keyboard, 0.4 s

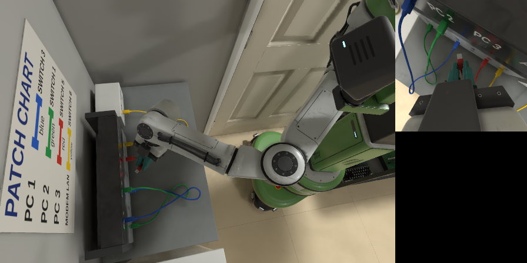R -94 780 219, -30 86 -40, -79 0 61, 13. Base. Camera 919, 11 91 41, 99 -12 0

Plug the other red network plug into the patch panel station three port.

> a2 r14 w5 e23 x13
